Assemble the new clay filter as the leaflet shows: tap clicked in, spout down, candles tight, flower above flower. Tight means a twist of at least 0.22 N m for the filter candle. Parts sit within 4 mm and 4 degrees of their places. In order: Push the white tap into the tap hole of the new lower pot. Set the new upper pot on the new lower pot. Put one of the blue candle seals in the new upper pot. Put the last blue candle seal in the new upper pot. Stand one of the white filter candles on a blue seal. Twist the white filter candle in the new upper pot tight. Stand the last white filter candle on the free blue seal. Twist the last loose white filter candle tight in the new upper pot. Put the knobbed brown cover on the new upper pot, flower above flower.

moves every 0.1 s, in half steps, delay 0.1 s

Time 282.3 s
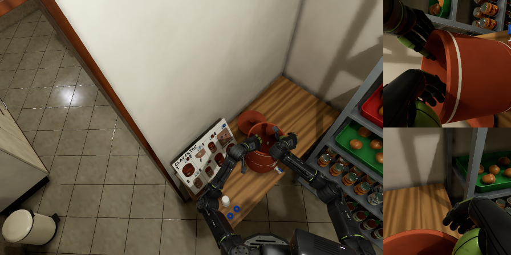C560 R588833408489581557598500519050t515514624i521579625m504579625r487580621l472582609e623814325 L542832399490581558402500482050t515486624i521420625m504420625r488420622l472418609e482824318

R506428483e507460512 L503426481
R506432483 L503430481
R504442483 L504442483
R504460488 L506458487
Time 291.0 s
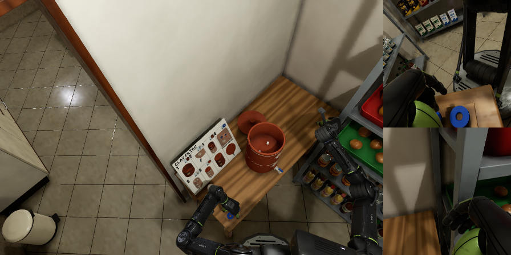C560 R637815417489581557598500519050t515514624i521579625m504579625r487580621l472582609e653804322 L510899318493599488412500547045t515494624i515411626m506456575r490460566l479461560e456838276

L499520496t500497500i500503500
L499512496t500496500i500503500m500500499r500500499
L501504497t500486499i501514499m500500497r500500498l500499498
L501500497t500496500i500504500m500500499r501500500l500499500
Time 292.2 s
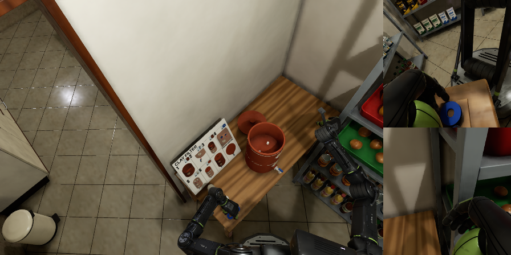C560 R637815417489581557598500519050t515514624i521579625m504579625r487580621l472582609e653804322 L509905317494599488412500547026t515481624i515424626m506456574r490460566l479461560e457839276

Li500506500
Lt500496500i500506500
Lt500500499i500503500
Lt500495499i500506498m500500499r500500499l500500499
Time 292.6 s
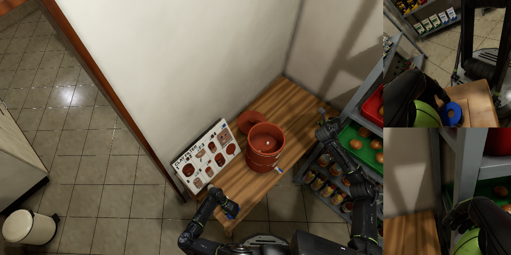C560 R637815417489581557598500519050t515514624i521579625m504579625r487580621l472582609e653804322 L509905317494599488412500547021t515479625i515429626m506456574r490460566l479461560e457839276

Lt500491498i501510497m500500497r500500497l501500497
Li501509498
L502492499t501490499m500500497r500500497l501499497
L502486499m500500497r500500497l501500497
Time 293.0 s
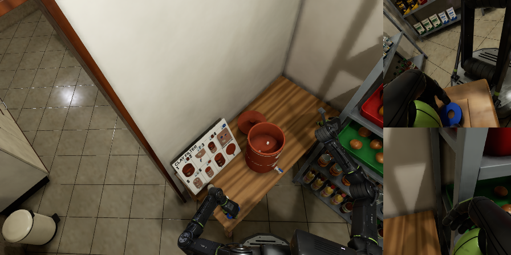C560 R637815417489581557598500519050t515514624i521579625m504579625r487580621l472582609e653804322 L509905317493599488412500547020t515479624i515432625m506456572r490460564l479461557e457839276

L503474501m500500497
L503462503t501490498i501509498m500500497r500500497l500500498
L503460503t500495499i501505499m500500497r500500497l500500498
L503464503t499500501i499500501m500500506r500499505l500500505
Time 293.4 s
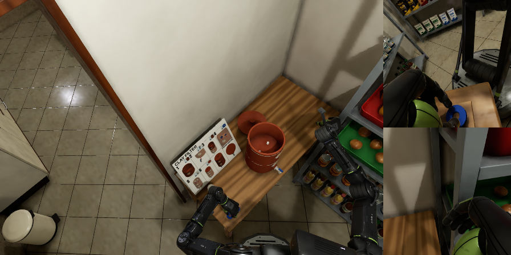C560 R637815417489581557598500519050t515514624i521579625m504579625r487580621l472582609e653804322 L509899318494599488412500547006t516469623i516439624m506456568r490460560l479461554e455837276

L503478501
L502492499t499500502i499499502l500500505
Lt499497501i500502501
Lt500495500i501504500r500500501
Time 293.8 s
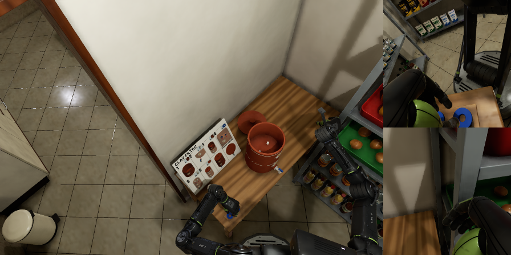C560 R637815417489581557598500519050t515514624i521579625m504579625r487580621l472582609e653804322 L510895319493599488412500547007t515469625i515439626m506456574r490459566l479461559e455836277

L501498497t500494500i501506500
Lt500494500i500506500
Lt500495500i500505500
Lt500503500i500501500
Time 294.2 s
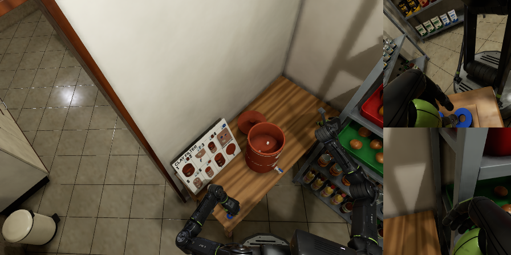C560 R637815417489581557598500519050t515514624i521579625m504579625r487580621l472582609e653804322 L510895319494599488412500547000t515463625i516444626m506456574r490460566l479461560e455836277

Lt500517500i499481500
Lt500526500i499473500
Li499476499
hold
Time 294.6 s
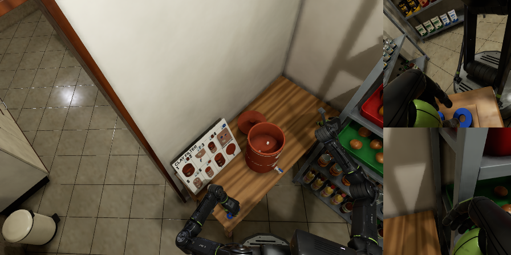C560 R637815417489581557598500519050t515514624i521579625m504579625r487580621l472582609e653804322 L510895319494599488412500547024t515480625i515426626m506456574r490460566l479461560e455836277

hold
hold
hold
hold
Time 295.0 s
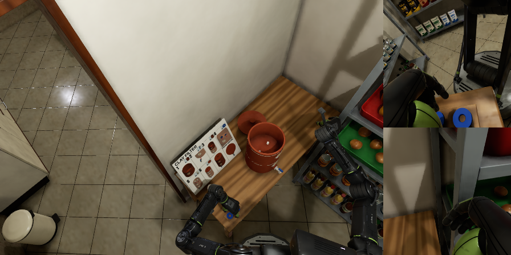C560 R637815417489581557598500519050t515514624i521579625m504579625r487580621l472582609e653804322 L510895319494599488412500547035t515488625i515419625m506456574r490460566l479461560e455836277

L499508498
L499520496
L498526494
L497528493
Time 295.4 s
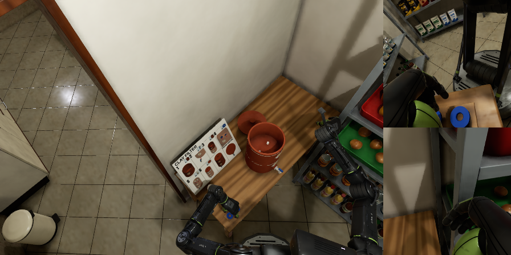C560 R637815417489581557598500519050t515514624i521579625m504579625r487580621l472582609e653804322 L509899318494599488412500547035t515488625i515419625m506456574r490460566l479461560e456838276

L497526493
L498522494
L499516496
L501510497
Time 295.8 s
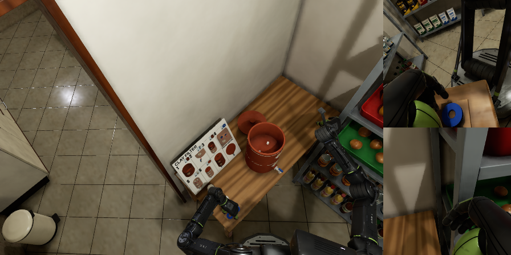C560 R637815417489581557598500519050t515514624i521579625m504579625r487580621l472582609e653804322 L508904317494599488412500547035t515488625i515419625m506456574r490460566l479461560e457839276

L501504497
hold
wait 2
L500498500
L501500502
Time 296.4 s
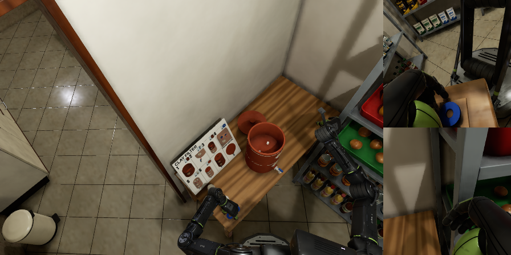C560 R637815417489581557598500519050t515514624i521579625m504579625r487580621l472582609e653804322 L508906317494599488412500547035t515488625i515419625m506456574r490460566l479461560e457839276

hold
hold
hold
Lt500493500i500505500
hold
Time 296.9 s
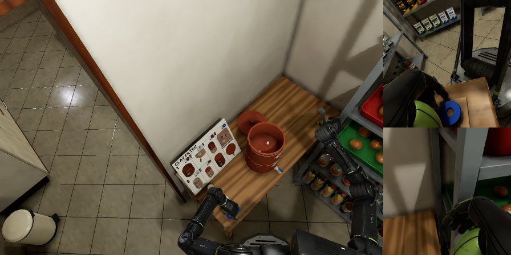C560 R637815417489581557598500519050t515514624i521579625m504579625r487580621l472582609e653804322 L508906318494599488412500547035t515488625i515419625m506456574r490460566l479461560e457840276

Li500505500
Lt500495500i500505500
Lt500496500i500505500
Lt500496500i500504500
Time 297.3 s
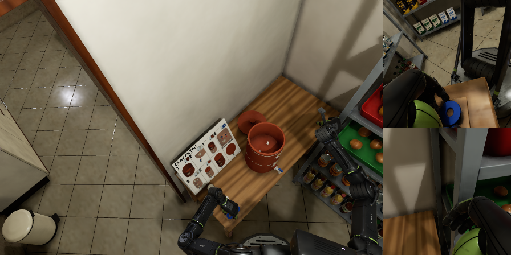C560 R637815417489581557598500519050t515514624i521579625m504579625r487580621l472582609e653804322 L508906318494599488412500547024t515480625i515426625m506456574r490460566l479461560e457840276

Lt500495500i500504500
Lt500495500i500505500
Lt500498499i500502500
L502494499t500494498i501506499m500500498r500500498l500500499
L503486501t500491498i501508498m500500497r500500497l501500497
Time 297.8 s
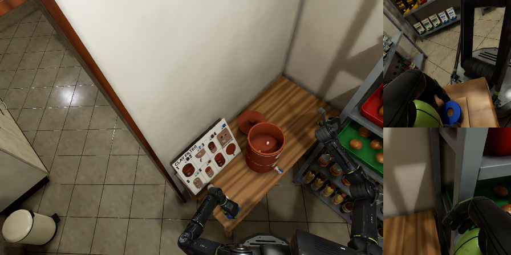C560 R637815417489581557598500519050t515514624i521579625m504579625r487580621l472582609e653804322 L508906318494599488412500547020t515477625i515428626m506456574r490460566l479461560e457839276

L503472503m500500497
L503462503i501509498m500500497r500500497
L503460503t501491498m500500497r500500497l501500498
L503464501m500500497l500500498
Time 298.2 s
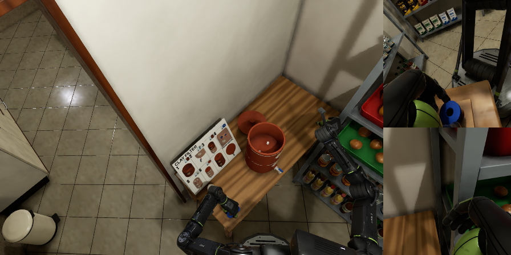C560 R637815417489581557598500519050t515514624i521579625m504579625r487580621l472582609e653804322 L509900319493599488412500547019t515476624i515429625m507456570r490460563l479461557e456837277

L500476500m500500497r500500497l500500498
Lm500500497r500500497l500500498
L502498499
Lm500500497r500499497l500499498
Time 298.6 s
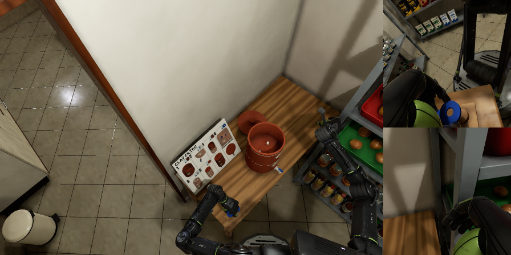C560 R637815417489581557598500519050t515514624i521579625m504579625r487580621l472582609e653804322 L509896319494599488412500547019t515476624i515429625m507456566r491460559l479461554e455836277

hold
hold
L501470497500490500500m500499498r499499499l500499499
L501440497498480501500
L501416497498474501500
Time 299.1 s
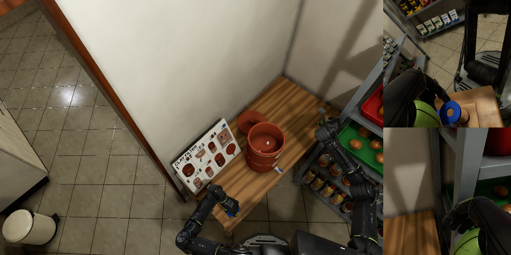C560 R637815417489581557598500519050t515514624i521579625m504579625r487580621l472582609e653804322 L509892319494599487410500543019t515476624i515429625m507456563r490459557l479459552e453834276

L501400497500468500500r500499499l500499499
L499392498500464500500
L499392498498464501500
L500392500498464501500
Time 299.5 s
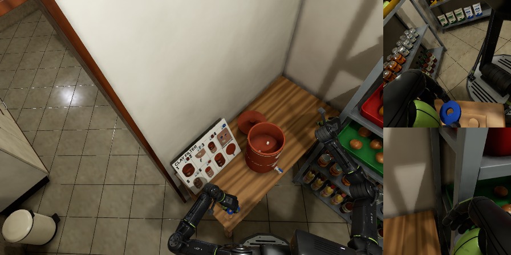C560 R637815417489581557598500519050t515514624i521579625m504579625r487580621l472582609e653804322 L509873319496599486403500523019t515476624i515429625m507455563r490458556l478458551e447825273

L502390499498464501500
L502390499498464501500
L501390497500464500500
L501392497500464500500
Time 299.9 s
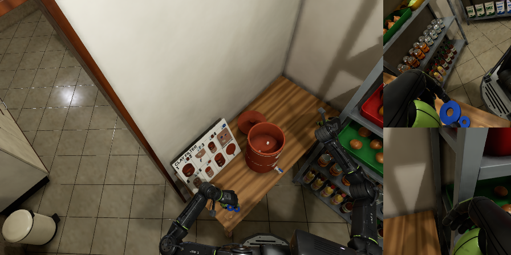C560 R637815417489581557598500519050t515514624i521579625m504579625r487580621l472582609e653804322 L509849319499599485400499496019t515476624i515429625m507455563r490458556l478458551e440812270

L503396501498464501500
L511406511498464501500
L518418523498464501500
L525438537498464501500
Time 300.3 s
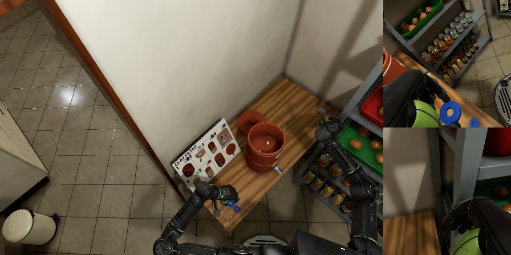C560 R637815417489581557598500519050t515514624i521579625m504579625r487580621l472582609e653804322 L510825321503599485406498465019t515476624i515429625m507455563r490458556l478458551e439802272

L535456551498464501500
L547472565501462502500
L553486576501462502500
L558496582501464502500
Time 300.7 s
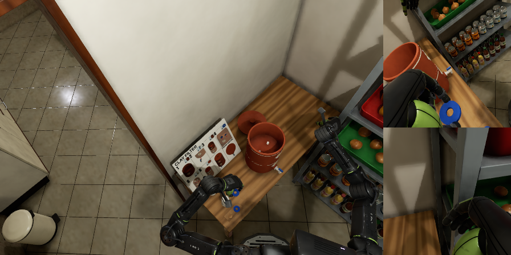C560 R637815417489581557598500519050t515514624i521579625m504579625r487580621l472582609e653804322 L517817332506599485417497444019t515476624i515429625m507455563r490458556l478458551e444808286

L559504584500464500500
L559506584500464500500
L560508586501464502500
L560508586501464502500
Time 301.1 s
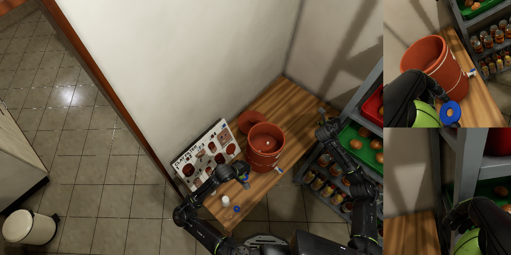C560 R637815417489581557598500519050t515514624i521579625m504579625r487580621l472582609e654804322 L532817353510599487439496421019t515476624i515429625m507455563r490458556l478458551e461812309

L560508586503464501500
L560508586503464501500
L558508587501464502500
L556508588501464502500
